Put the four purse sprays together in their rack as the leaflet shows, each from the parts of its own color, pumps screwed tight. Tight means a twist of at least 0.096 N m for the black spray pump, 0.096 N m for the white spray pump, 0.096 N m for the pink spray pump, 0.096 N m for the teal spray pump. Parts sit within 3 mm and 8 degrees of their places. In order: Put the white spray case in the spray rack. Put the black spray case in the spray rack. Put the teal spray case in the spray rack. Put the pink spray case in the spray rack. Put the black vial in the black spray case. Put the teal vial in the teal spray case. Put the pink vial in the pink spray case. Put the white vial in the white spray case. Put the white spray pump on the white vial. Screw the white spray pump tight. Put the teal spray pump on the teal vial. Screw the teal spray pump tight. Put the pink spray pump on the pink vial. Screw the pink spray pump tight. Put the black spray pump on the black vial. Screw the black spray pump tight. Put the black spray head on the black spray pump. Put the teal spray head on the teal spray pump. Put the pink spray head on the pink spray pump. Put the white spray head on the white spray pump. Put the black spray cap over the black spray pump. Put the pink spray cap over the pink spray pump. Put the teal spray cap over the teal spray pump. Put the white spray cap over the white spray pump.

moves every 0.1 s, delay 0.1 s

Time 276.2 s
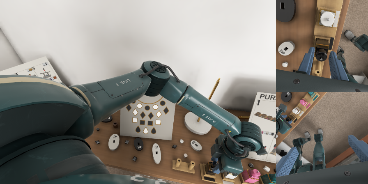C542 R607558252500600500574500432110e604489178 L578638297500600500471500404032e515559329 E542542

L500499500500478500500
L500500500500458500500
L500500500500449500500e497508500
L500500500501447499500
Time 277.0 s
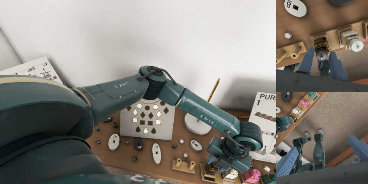C542 R607558252500600500574500432110e604489178 L578638297500600500581500441032e514563329 E542542

L500500500500447500500
L500500500500447499500
L500500500501447499500
L500500500500447500500
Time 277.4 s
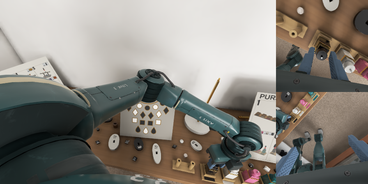C542 R607558252500600500574500432110e604489178 L578638297500600500596500527032e512566329 E542542

L501500500500447500500
L500500500500447500500
L500500499501447500500
L500500500501447500500
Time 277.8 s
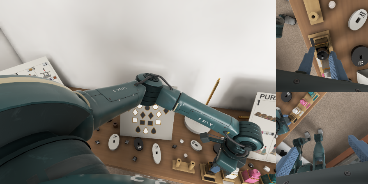C542 R607558252500600500574500432110e604489178 L578638297500600500556500583032e512569328 E542542

L500500500500447500500
L500500500500447499500
L500500500501447499500
L500500500501447500500
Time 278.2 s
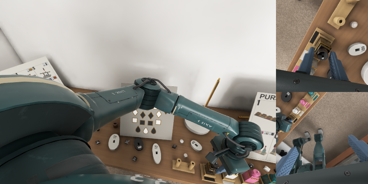C542 R607558252500600500574500432110e604489178 L578638297500600500469500595032e510573327 E542542

L500500500500447500500e497513494
L500501500500447500500
L500501500500447500500
L500500499500450500500
